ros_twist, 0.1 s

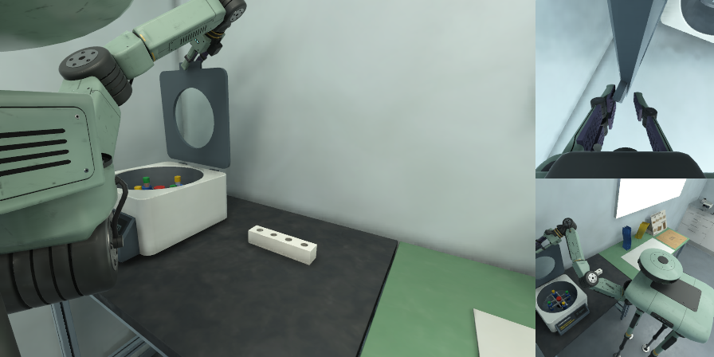R 807 253 503, 37 79 -48, -89 17 -41, 29. Base. Camera 68 -323 385, 89 36 -27, 38 -92 2

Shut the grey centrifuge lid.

twist: {linear: {x: -0.083, y: 0.016, z: -0.009}, angular: {x: -0.02, y: -0.05, z: 0.01}}
gripper: {position: 0.029}
cmd_vel: {linear: {x: 0.000, y: 0.000}, angular: {z: 0.00}}
